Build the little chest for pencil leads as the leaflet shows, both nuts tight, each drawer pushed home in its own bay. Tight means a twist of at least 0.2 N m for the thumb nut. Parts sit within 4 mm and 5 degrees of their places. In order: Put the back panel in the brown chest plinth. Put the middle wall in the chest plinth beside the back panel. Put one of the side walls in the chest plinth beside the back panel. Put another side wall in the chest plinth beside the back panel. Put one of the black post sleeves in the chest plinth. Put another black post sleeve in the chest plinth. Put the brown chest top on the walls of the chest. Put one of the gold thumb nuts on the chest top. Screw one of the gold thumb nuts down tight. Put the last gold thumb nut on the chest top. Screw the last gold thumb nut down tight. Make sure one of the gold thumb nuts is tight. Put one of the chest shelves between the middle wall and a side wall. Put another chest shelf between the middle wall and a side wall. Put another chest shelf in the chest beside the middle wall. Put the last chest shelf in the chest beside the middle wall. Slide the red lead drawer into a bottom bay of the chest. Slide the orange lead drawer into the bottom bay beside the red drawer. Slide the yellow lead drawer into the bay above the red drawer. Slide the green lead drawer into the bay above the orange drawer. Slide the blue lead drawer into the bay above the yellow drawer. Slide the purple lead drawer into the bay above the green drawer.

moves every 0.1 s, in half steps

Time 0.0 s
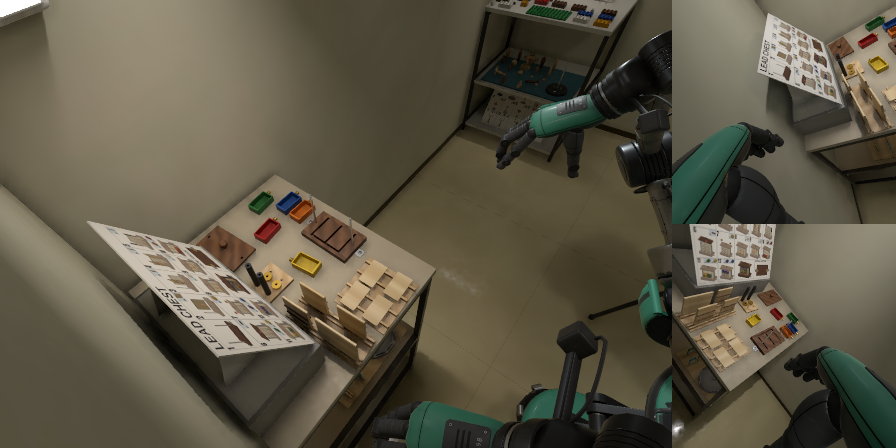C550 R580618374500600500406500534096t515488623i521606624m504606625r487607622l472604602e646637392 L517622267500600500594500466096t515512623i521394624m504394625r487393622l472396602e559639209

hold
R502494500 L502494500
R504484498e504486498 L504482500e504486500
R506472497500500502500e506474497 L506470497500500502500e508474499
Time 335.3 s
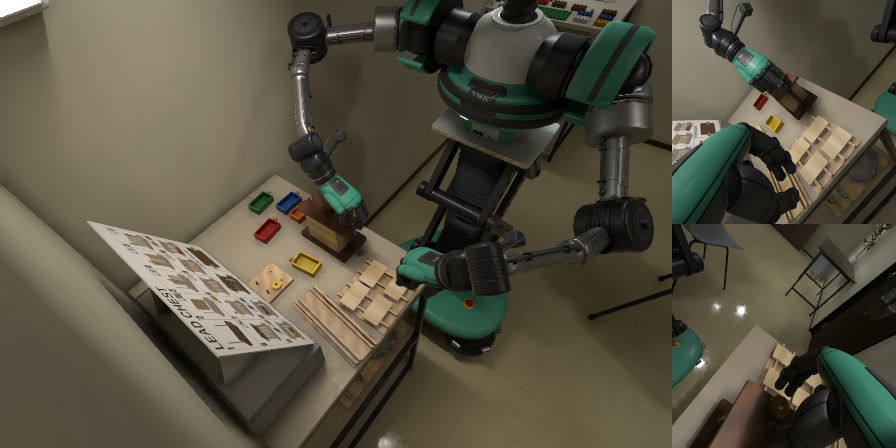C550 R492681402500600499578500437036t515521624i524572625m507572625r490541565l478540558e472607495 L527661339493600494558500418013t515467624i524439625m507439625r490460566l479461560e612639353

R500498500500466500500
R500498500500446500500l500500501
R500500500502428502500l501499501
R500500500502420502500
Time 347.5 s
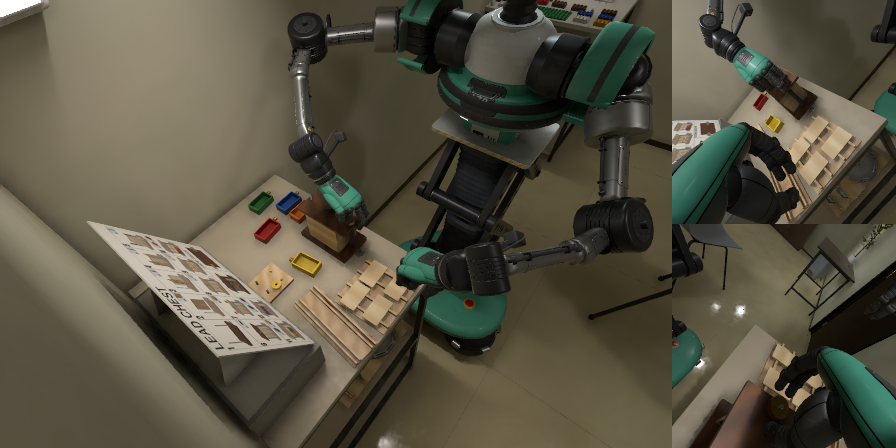C550 R492681402500600499576500435035t515521624i524571625m506572625r490540561l478539555e472607495 L527661339493600494558500418013t515467624i524439625m507439625r490460566l479461560e612639353

Rr500500502
Rr500500502l500500502
R500498500500488500500r500500502
R500498500500472500500r500500502
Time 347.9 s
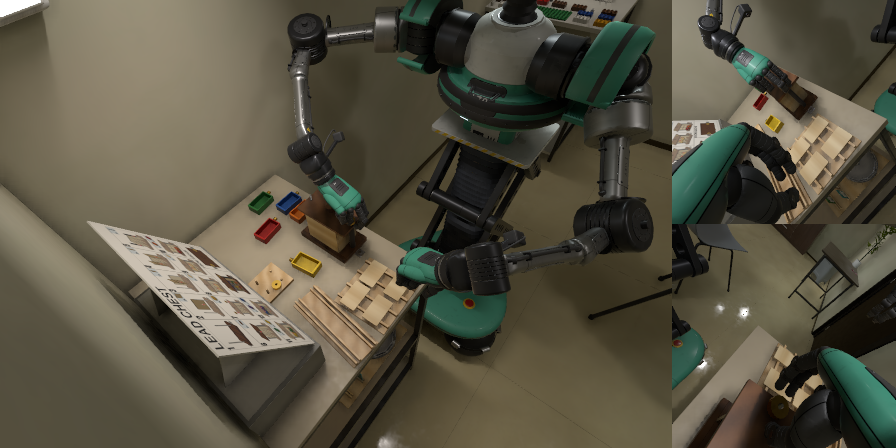C550 R492680402500600499580500440036t515521624i524572625m506572625r490541564l478540557e472607494 L527661339493600494558500418013t515467624i524439625m507439625r490460566l479461560e612639353

R500500500500452502500r500500502l501500502
R500500500500432502500l501499502
R500500498502422500500l500500502e505504427
R500500498502418500500l500500501
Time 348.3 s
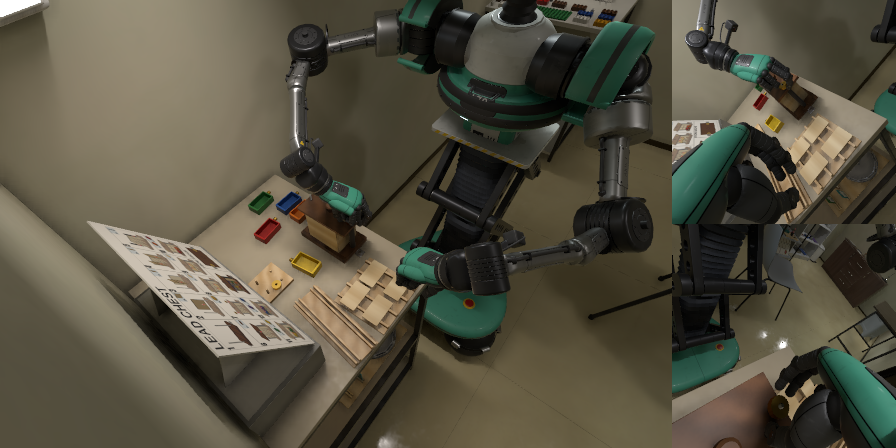C550 R492681402500600499599500487036t515521624i524572625m506572625r490540566l479539559e473609483 L527661339493600494558499418013t515467624i524439625m507439625r490460566l479461560e612639353

R500498500500418502500
R500498500500418502500
R500498500502418502500
R500498500502418502500
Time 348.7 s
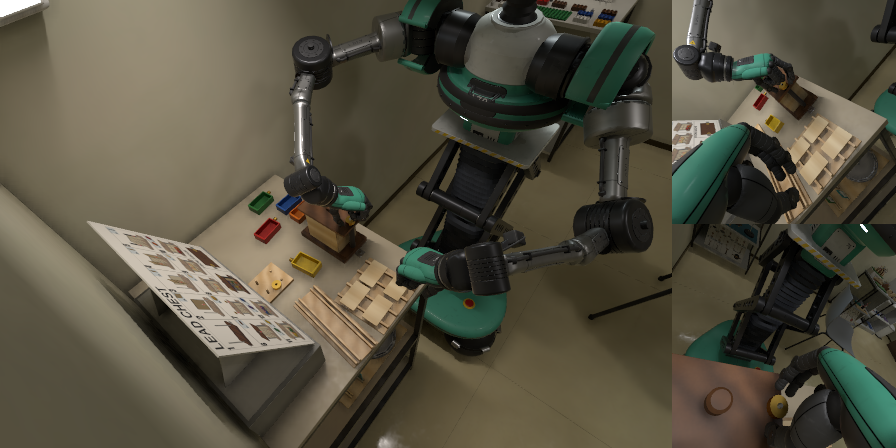C550 R492680402500600499588501547036t515521624i524572625m506572625r490540566l479539559e476610468 L527661339493600494558499418013t515467624i524439625m507439625r490460566l479461560e612639353

R500500500502418502500
R500500500502418504500
R500498500500418504500e521484455
R498498500500416502500
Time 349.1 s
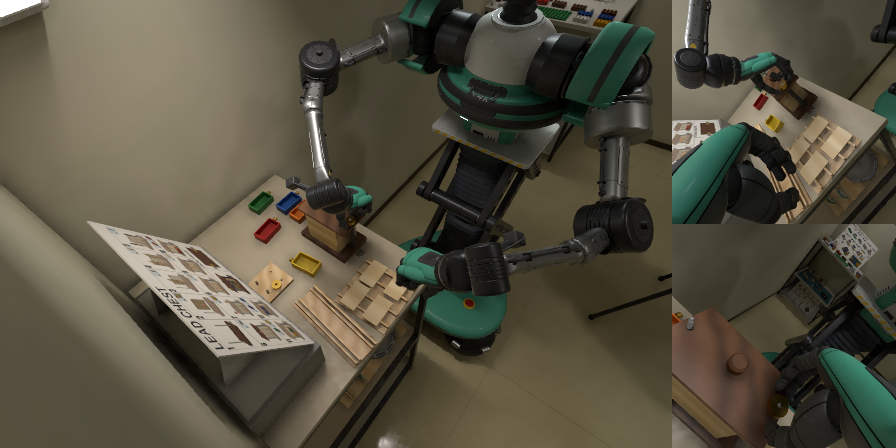C550 R492680402499600499544501590036t515521624i524572625m506572625r490540566l479539559e481608457 L527661339493600494558500418013t515467624i524439625m507439625r490460566l479461560e612639353

R500498500500418502500
R500500500500418504500e515466476
R500500502500418504500
R500498502502418502500
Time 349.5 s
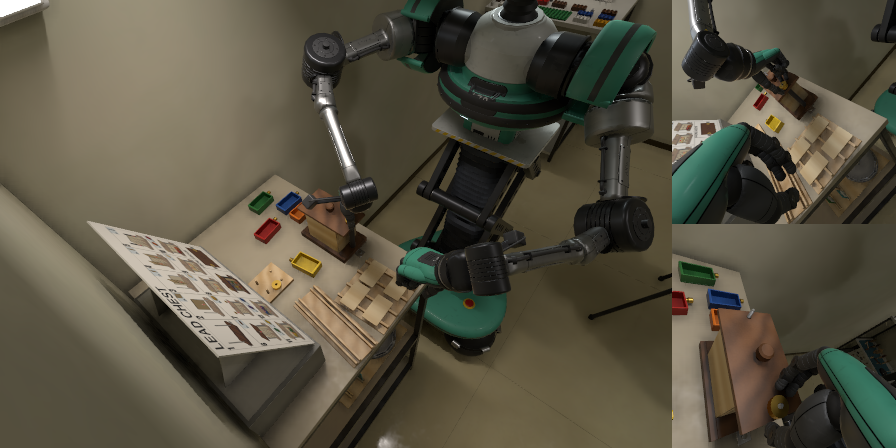C550 R492681402499600499483501599036t515521624i524572625m506572625r490541566l479539559e483602453 L527661339493600494558500418013t515467624i524439625m507439625r490460566l479461560e612638353

R500500502502418502500e504472498
R500500500500420502500
R500500500500420500500
R500498500502418500500
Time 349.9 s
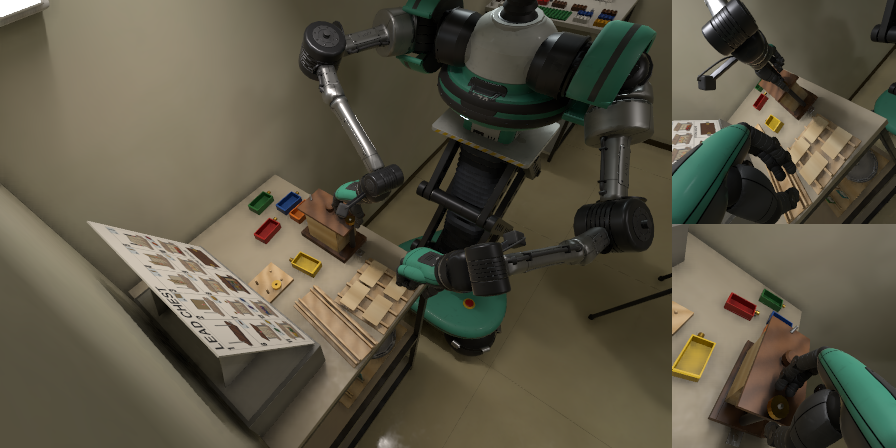C550 R492681402499600499429500570036t515521624i524572625m506572625r490540566l479539559e483597454 L527661339493600494558500418013t515467624i524439625m507439625r490460566l479461560e612639353

R502498500500418502500
R502500500500420502500e486484532
R502500500500420502500
R500498502500420500500
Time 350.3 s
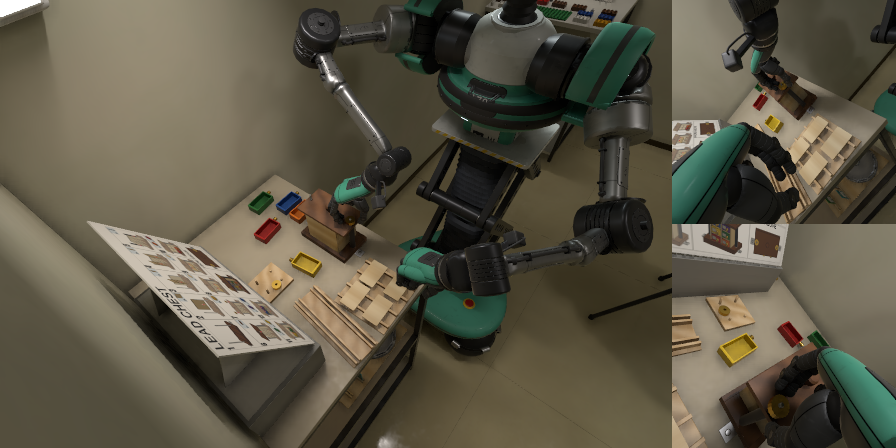C550 R492681402499600499401499516036t515521624i524572625m506572625r490540566l479539559e480592461 L527661339493600494558500418013t515467624i524439625m507439625r490460566l479461560e612639353

R500496502500418500500
R500500502500418502500
R502500502500420500500e475512577
R500500500500420500500e471536594
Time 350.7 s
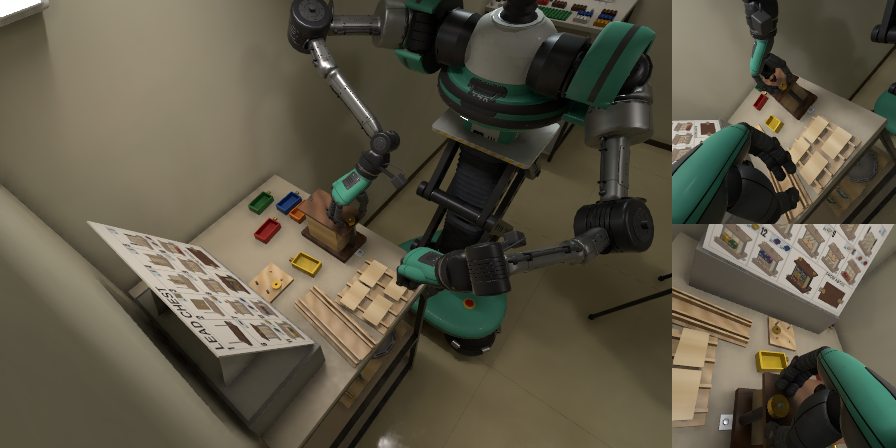C550 R493680402500600499411499455036t515521624i524572625m506572625r490540566l479539559e476590475 L527661339493600494558500418013t515467624i524439625m507439625r490460566l479461560e612639353

R498502500500418500500e476540600
R498502502500418500500e487540598
R498498502498422500500e495538591
R498498502498424500500e501532576
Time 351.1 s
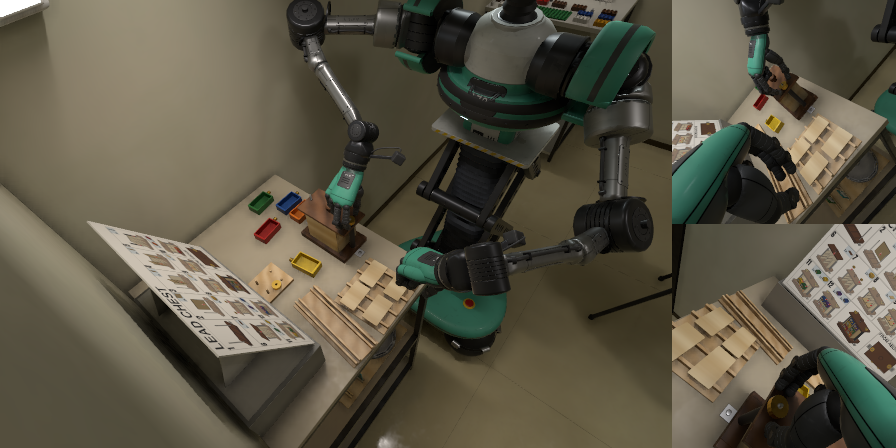C550 R493680402499600499452499412036t515521624i524572625m506572625r490540566l479539559e473598495 L527661339493600494558500418013t515467624i524439625m507439625r490460566l479461560e612639353

R498500502500436500500
R498498500500452498500e504506530
R498500498500472498500
R498500500498488498500
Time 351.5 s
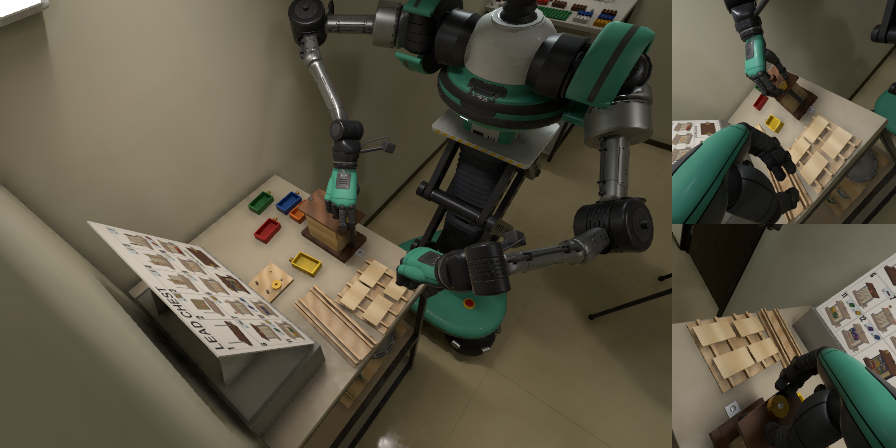C550 R492680402499600499482499402036t515521624i524572625m506572625r490540566l479539559e473600502 L527661339493600494558500418013t515467624i524439625m507439625r490460566l479461560e612639353

hold
hold
hold
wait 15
Rt500504500i500497500m500496500
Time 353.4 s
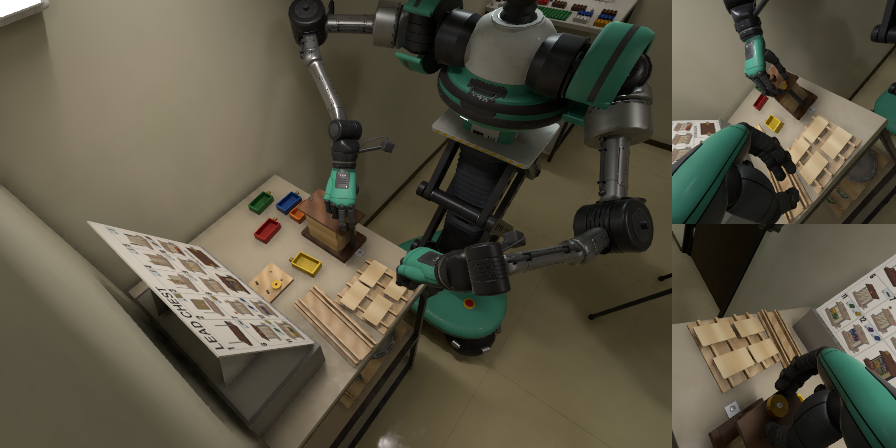C550 R492680403500600498482498402036t515521624i524571625m506572625r490540566l479539559e473600503 L527661339493600494558500418013t515467624i524439625m507439625r490460566l479461560e612639353

Rt500505500m500495500
Rt500505500i500497500
Rt500504500i500497500m501495500
Rt500504500i500497500m501495500
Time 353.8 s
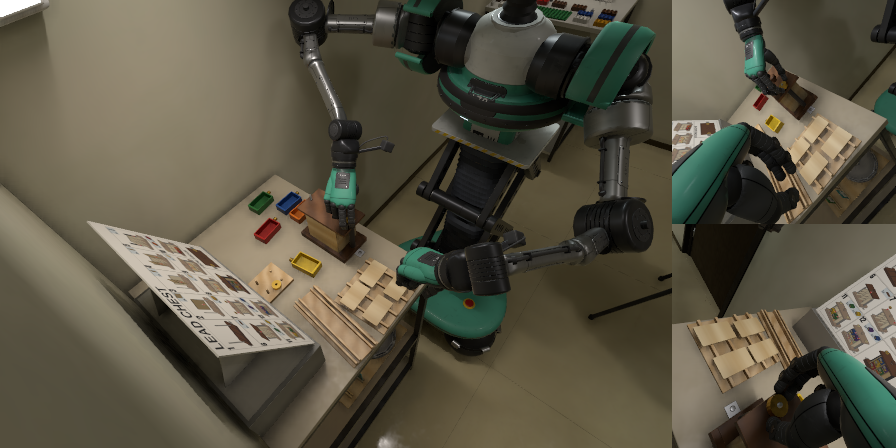C550 R492680403500600498482498402025t515527624i524567625m506566625r490540566l479539559e473600503 L527661339493600494558500418013t515467624i524439625m507439625r490460566l479461560e612639353

Rt500504500i500497500m500495500
Rt500504500i500497500m500495500
Rt500499500i500497501m499500500
Ri500497501
Rt500502499i500501500m500498499
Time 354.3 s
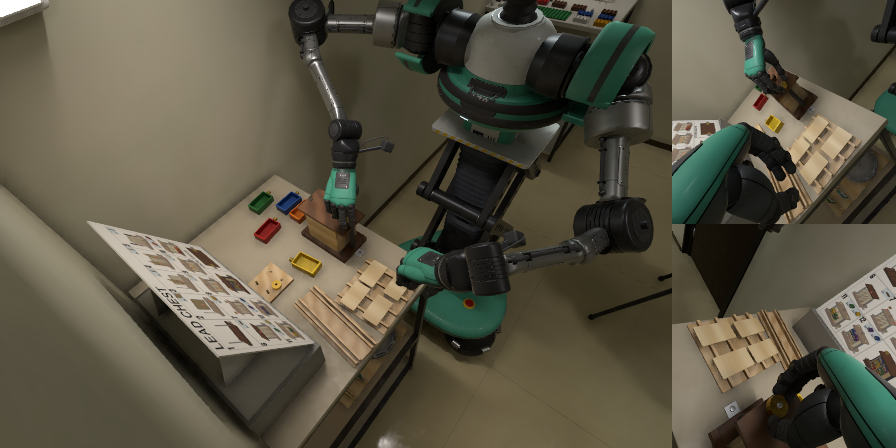C550 R492680402500600498482498402021t515528625i524564626m506564626r490540566l479539559e473600503 L527661339493600494558500418013t515467624i524439625m507439625r490460566l479461560e612639353

R500500500502506500500t501508499i499498499m500495499r500500499l500500499
R500502502502520500500t501510498i499497498m500494498r500500497l501500497
R502500502500538500500t501510498i499496499
R502500500500556500500t501511497i500495499m500494498r500500497
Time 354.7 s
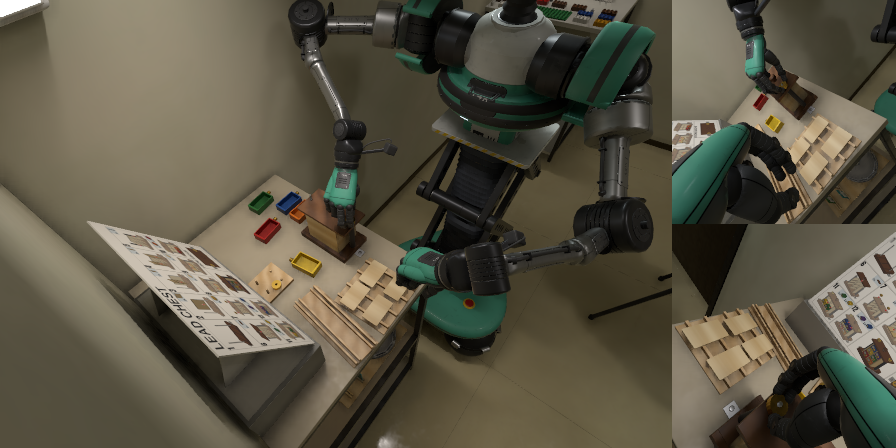C550 R492680403500600499468499405018t515530624i523564625m506563625r490540563l479539557e473602501 L527661339493600494558500418013t515467624i524439625m507439625r490460566l479461560e612639353

R502500500500568500500t501511497m500493498r500500497l500500498
R502500500500574500500t502513496i499494498m500492497l500500498
R502500498500574500500i499494498r500500497l500500498
R500502498500574500500t502513496r500500497l501501498
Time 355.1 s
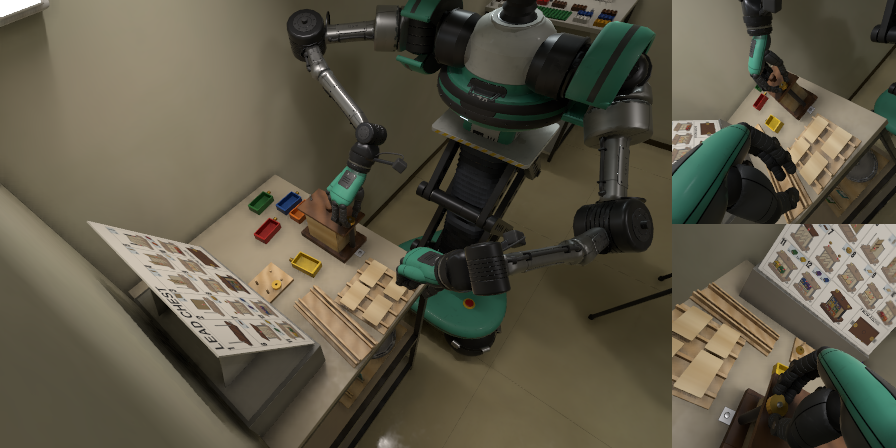C550 R492680403500600499424499435017t514530624i524564625m506562625r490540560l479539555e472605491 L527661339493600494558500418013t515467624i524439625m507439625r490460566l479461560e612639353

R500500498500574500500l500501498
R500500498500574500500t502514496r500501498l500501498
R500500498500574500500
R500500498500574500500e514512434
